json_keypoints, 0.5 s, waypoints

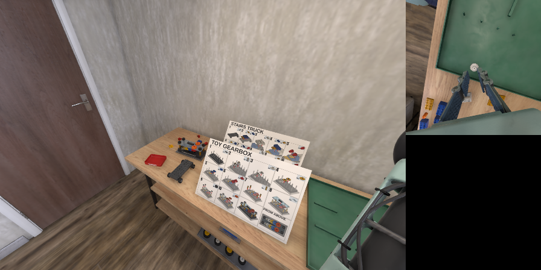R 264 -471 92, 0 0 -100, 97 25 0, 25. Base. Head 14 31. Camera 7 156 630, 83 20 -52, 23 -97 0
{"arm": {"points": [263.8, -471.0, 211.7, 241.9, -476.6, 91.7, 285.7, -465.3, 91.8]}, "base": [0.0, 0.0, 0.000], "head": [0.236, 0.544]}

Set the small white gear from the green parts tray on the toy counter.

{"arm": {"points": [264.5, -473.2, 198.9, 241.5, -474.2, 78.9, 287.4, -471.8, 78.9]}}
